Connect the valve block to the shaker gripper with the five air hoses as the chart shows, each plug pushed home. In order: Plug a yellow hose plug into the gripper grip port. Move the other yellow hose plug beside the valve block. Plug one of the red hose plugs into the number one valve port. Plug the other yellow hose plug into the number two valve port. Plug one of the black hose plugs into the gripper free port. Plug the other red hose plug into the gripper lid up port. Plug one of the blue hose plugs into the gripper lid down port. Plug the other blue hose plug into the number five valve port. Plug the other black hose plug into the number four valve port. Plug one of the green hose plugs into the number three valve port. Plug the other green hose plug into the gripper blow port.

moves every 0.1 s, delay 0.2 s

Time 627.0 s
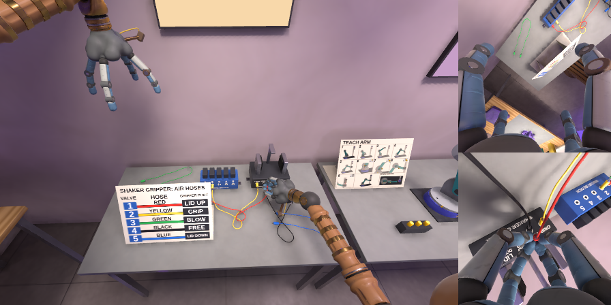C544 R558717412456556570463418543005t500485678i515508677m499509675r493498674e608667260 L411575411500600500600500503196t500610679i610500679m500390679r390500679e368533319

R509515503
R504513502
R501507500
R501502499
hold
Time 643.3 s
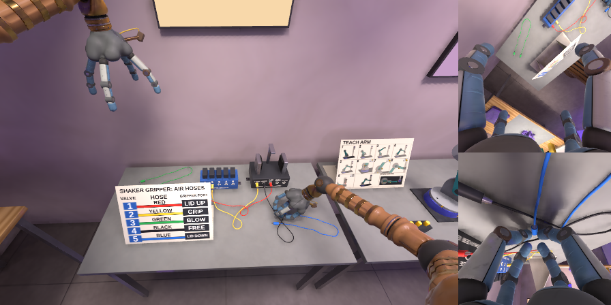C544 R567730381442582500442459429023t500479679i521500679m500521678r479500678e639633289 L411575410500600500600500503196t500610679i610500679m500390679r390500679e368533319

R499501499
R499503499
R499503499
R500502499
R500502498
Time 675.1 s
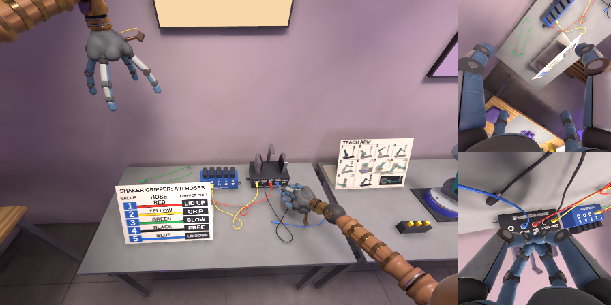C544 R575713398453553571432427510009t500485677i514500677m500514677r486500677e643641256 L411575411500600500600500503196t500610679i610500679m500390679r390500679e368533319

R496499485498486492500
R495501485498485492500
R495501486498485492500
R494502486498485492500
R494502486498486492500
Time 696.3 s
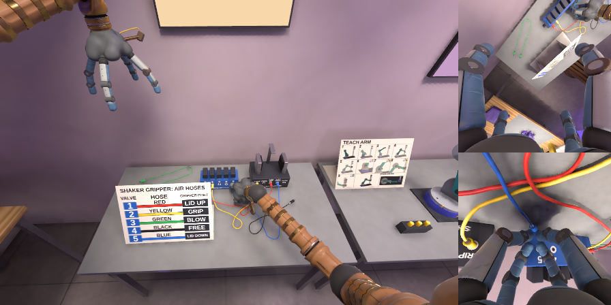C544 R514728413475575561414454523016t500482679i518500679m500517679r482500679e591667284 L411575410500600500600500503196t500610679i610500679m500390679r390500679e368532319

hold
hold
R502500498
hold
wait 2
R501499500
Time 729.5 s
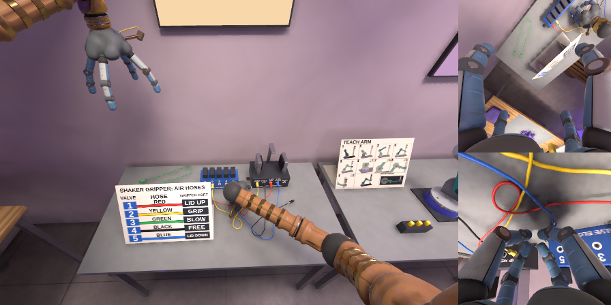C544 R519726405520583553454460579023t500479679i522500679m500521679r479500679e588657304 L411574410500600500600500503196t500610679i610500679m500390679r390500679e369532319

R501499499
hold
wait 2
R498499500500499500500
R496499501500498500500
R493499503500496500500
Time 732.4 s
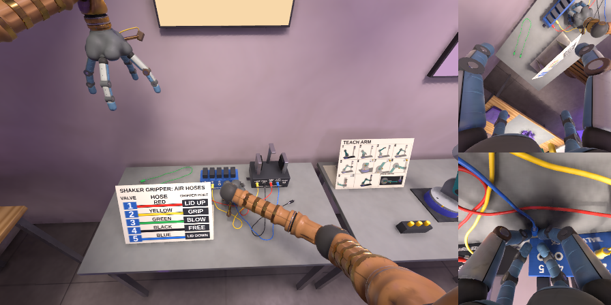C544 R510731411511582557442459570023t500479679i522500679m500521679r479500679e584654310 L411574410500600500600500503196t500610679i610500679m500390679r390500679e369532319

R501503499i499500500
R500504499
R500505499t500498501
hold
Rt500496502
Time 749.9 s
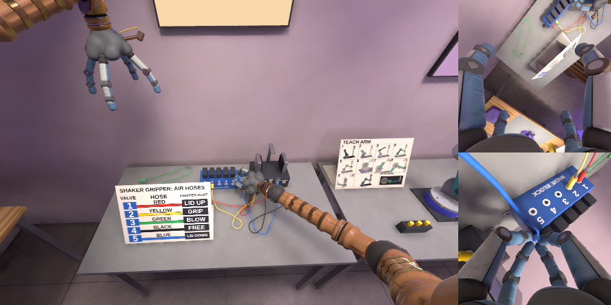C544 R517713425447546571473411537014t500482678i514508676m499516677r486500677e616650295 L411574410500600500600500503196t500610679i610500679m500390679r390500679e368532319

hold
R499503497
R500503497
hold
hold
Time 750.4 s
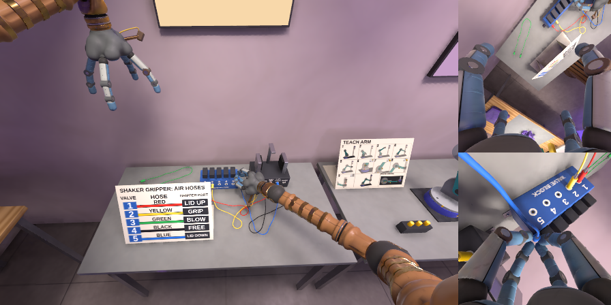C544 R517713424447546571473411537014t500482677i514509676m499516677r486500677e616650295 L411574410500600500600500503196t500610679i610500679m500390679r390500679e368532319

Rt500501500
hold
hold
Rt500505497i494491497m501493496r506500496
Rt500511494i486491492m501484491r515500491
Rt500515491i479491487m501478486r520500487
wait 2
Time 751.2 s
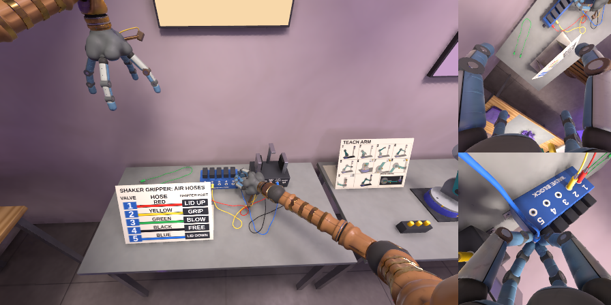C544 R517713424447546571473411537009t500484677i513509675m498513676r490499674e616650295 L411574410500600500600500503196t500610679i610500679m500390679r390500679e368532319

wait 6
R500501498
hold
R501500498
R501499498
R502497497
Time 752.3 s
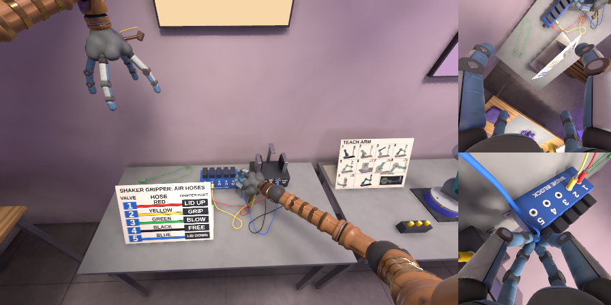C544 R517713424447546571473411537007t500485677i512509675m498511675r492498673e616650295 L411574410500600500600500503196t500610679i610500679m500390679r390500679e368532319

R504496497t500512493i484490491m502486491r512502493
R504496498i485491491r511503493
hold
Rt500510495i487491493m502489494r508503495
R500499498t500509495i488491493
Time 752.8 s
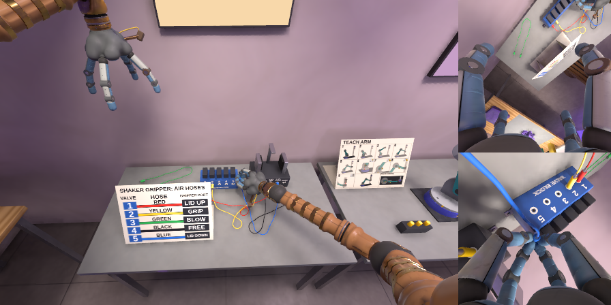C544 R519712423447546571473411538007t500484677i513509675m498511675r492497673e618649294 L411574410500600500600500503196t500610679i610500679m500390679r390500679e368532319

hold
Rt500510494
R501498497
R502497493
R502497489500501499500
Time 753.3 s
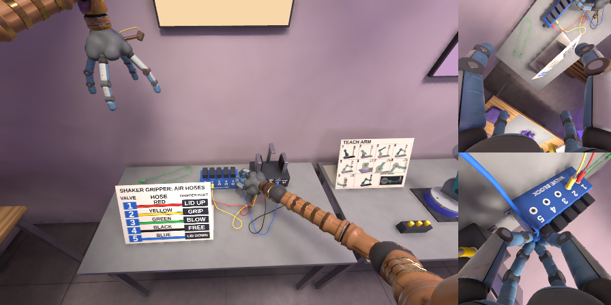C544 R519712423447546571473411538007t500484677i513508676m498511675r492497674e618649294 L411574410500600500600500503196t500610679i610500679m500390679r390500679e368532319

R501498485500501498500
R498500482499501497500
R497504481499502497500
R495507483500502497500t500512493i485492491m502487491r511503493
R493509488500502496500t500511494i486492492m502488492r510503494
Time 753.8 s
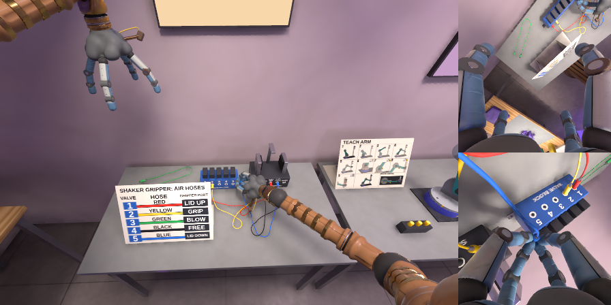C544 R519711416450549571471413539007t500484677i513508676m498511675r492497674e619652288 L411574410500600500600500503196t500610679i610500679m500390679r390500679e368532319

R491511493499503495500t500510494i487492493m502489493r508503495
R489514497499503495500
R487516499500502496500
R486515501500502496500
R490512502500503496500t500512493i484492491m502487491r511503493
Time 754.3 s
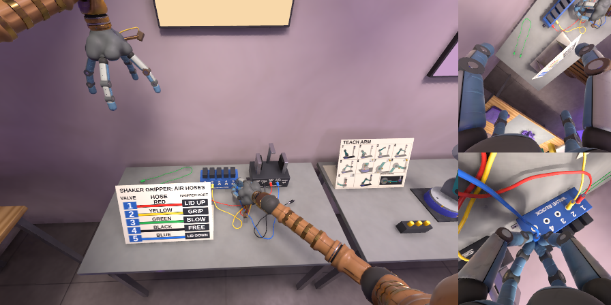C544 R514718412457553573465416541007t500484677i513508676m498510675r492497673e610660281 L411574411500600500600500503196t500610679i610500679m500390679r390500679e368532319

R493508501500502497500t500514492i482492489m502484490r513503492
R497505499t500515491i480492488m502482488r515503490
R500501499t500513492i483492490m502485490r512503492
Rt500510494i487492493m502490493r508503495
hold
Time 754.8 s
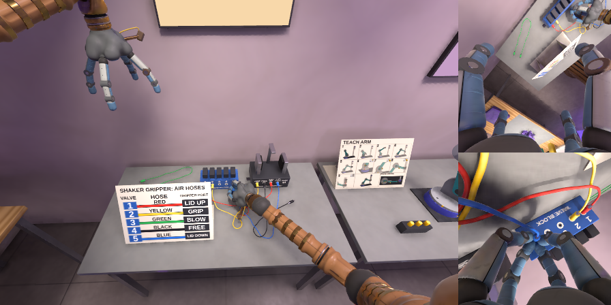C544 R510724413462556574462418542006t500484677i513508676m498510675r492497673e601665280 L411574410500600500600500503196t500610679i610500679m500390679r390500679e369532319

hold
R501500501
R502500503501501500500
R502500504
R502500504502501500500
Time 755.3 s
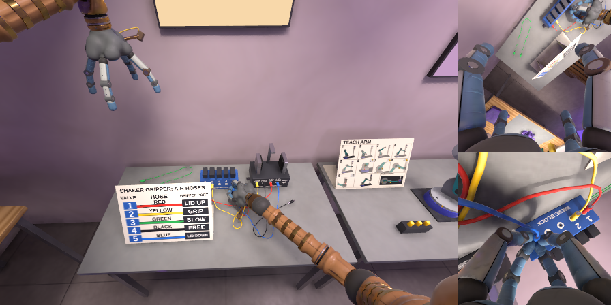C544 R510724414462555574463417542007t500484677i513508676m498511675r492497673e600665281 L411574410500600500600500503196t500610679i610500679m500390679r390500679e369532319

R503499504
Rt500511494i486493492m502488493r509503495
R501499500t500510494i487493492m502489493r508503495
hold
hold
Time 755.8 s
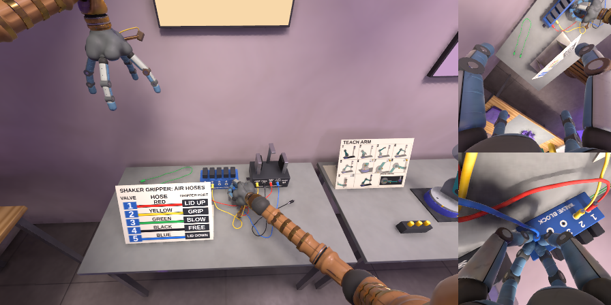C544 R510724416463554576463417541007t500484677i513509676m498511675r492497674e598666280 L411574410500600500600500503196t500610679i610500679m500390679r390500679e369532319

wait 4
R501499500
R501498500
hold
R501497499
R501497500
hold
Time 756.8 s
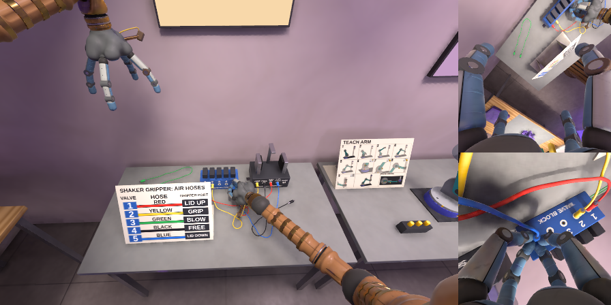C544 R510724416463554576463417541007t500484677i513509676m498511675r492497674e598666281 L411574410500600500600500503196t500610679i610500679m500390679r390500679e369532319

R501500501
R501500501
R501499501501500501500
hold
R501499501t500507496i490492495m501493496r504503497
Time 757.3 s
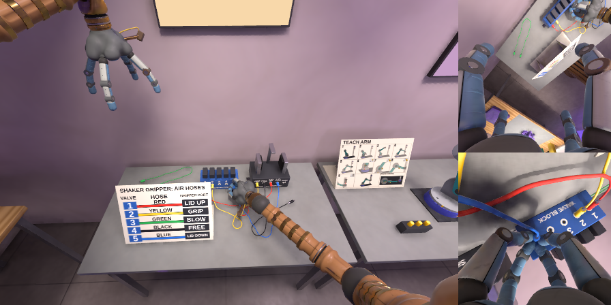C544 R510724417463554576463417541007t500484677i513509676m498511675r492497673e598665282 L411574410500600500600500503196t500610679i610500679m500390679r390500679e369532319

R501499502t500509495i488492493m501490494r507503496
R501499499t500507496i490492495m502493496r505503497
Rt500509495i487492493m501490494r507503496
hold
hold
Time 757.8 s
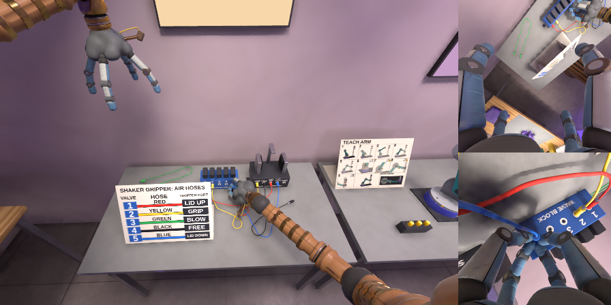C544 R510724418462553576464416540007t500484677i514508676m499510675r492497674e598665282 L411574411500600500600500503196t500610679i610500679m500390679r390500679e369532319

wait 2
Ri488492494m502491495r506503497
R502499500t500509496
Rt500509495i488492493r507503496
R501500501t500512493i484492490m501487491r511503493
Rt500515491i480492488m501483489r514503491
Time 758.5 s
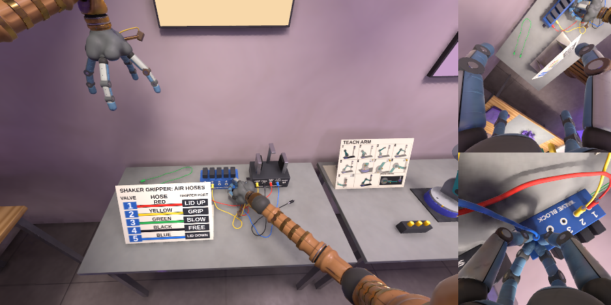C544 R510724418462553576464416541007t500483678i514508676m499510675r492497674e598665282 L411574410500600500600500503196t500610679i610500679m500390679r390500679e369532319

R501500502t500517489i477492485m501481486r517503488
R501501503t500519488i474492483m501478484r519503486
Rt500521486i471492479m501475481r522503483
Rt500522485i470492478m501474480r523504482
hold
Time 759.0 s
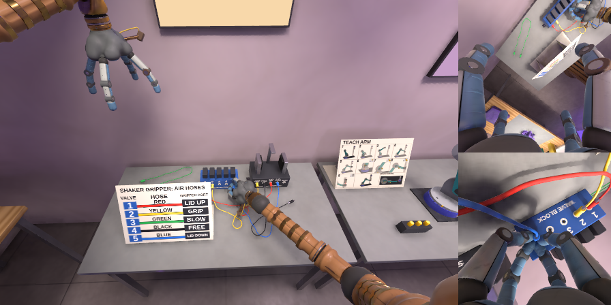C544 R510724418462553576464416540005t500484677i513508676m499509674r493496673e598665283 L411574411500600500600500503196t500610679i610500679m500390679r390500679e369532320

Rt500522486
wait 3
R502501503
R502501504
hold
R501501505
R501501506
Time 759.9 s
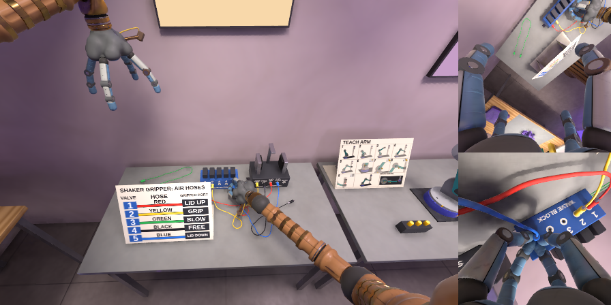C544 R510724419462553576464416540005t500484677i513508675m499509674r494496673e598665283 L411574411500600500600500503196t500610679i610500679m500390679r390500679e369532320

hold
R502502506
Rm501475482
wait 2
R502502505500501499500
R502502505501502499500
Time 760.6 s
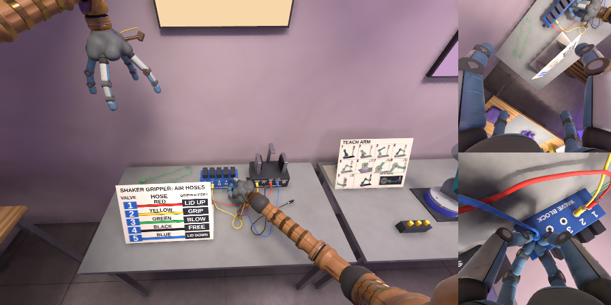C544 R510724419462553576464416540004t500484677i513507675m499508673r494496672e598665284 L411574411500600500600500503196t500610679i610500679m500390679r390500679e369533321

R502502505502502500500
R502502505503502500500
R503501505503503500500
R503501504503503499500
R503501504503502499500
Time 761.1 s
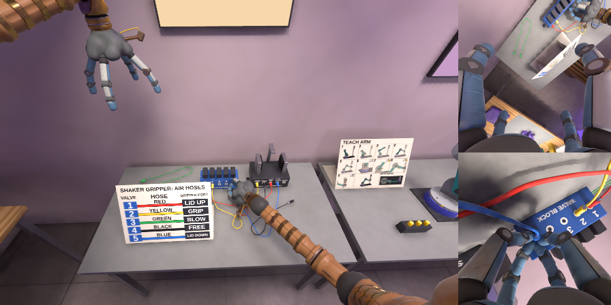C544 R510724419464550579465414538004t500484677i513507675m499508673r494496672e595667280 L411574411500600500600500503196t500610679i610500679m500390679r390500679e369533320

R503501504503502500500
R503502503503503500500
R503501503504503500500
R503501503503503500500m501475481
R503500503502502500500
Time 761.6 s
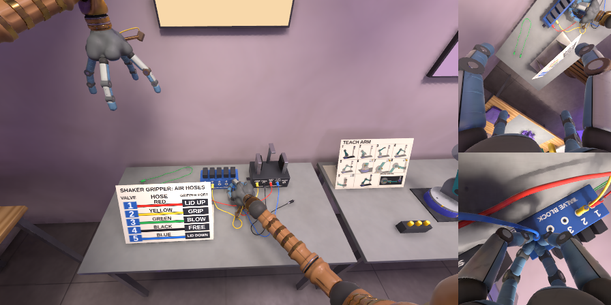C544 R510724419467545583466413534004t500484677i513508675m499508674r494496672e589671275 L411574411500600500600500503196t500610679i610500679m500390679r390500679e369533320

R504500503
hold
hold
Rt500520487i473492481m501478483r520504485
R504499502t500514492i480492488m501485490r513504492
R503499501t500509495i487492493m501492495r506504497
